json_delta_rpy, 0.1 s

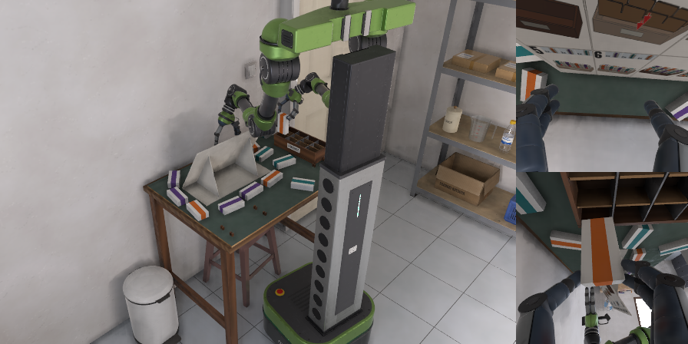R 599 -215 999, -16 66 -73, -97 -23 0, 49, tips 0 -32 144, 12 33 146, -12 33 146. L 596 148 978, 4 -2 -100, -12 99 -2, 120, tips 0 69 145, 12 -68 147, -12 -68 147. Base. Camera -1218 1221 2168, 68 -48 -55, -57 -82 0

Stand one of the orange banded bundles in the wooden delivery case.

{"right": {"position": {"x": 0.5, "y": -0.2, "z": -0.5}, "grip": 0.27}}
